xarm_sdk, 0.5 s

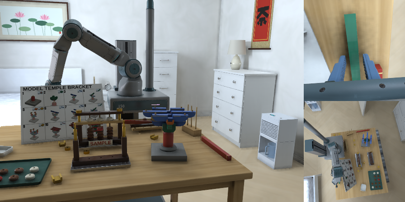R 20 -445 788, -1 0 -100, -100 1 1, 33. Base. Camera 1556 -215 1217, -95 22 -20, 23 97 1
arm.set_servo_cartesian([20.3, -445.1, 787.8, 179.5, 0.0, -90.6])
arm.set_gripper_position(259)
base.move(0.0, 0.0, 0.0)

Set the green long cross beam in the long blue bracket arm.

arm.set_servo_cartesian([20.2, -445.7, 780.9, 179.5, -0.2, -90.6])
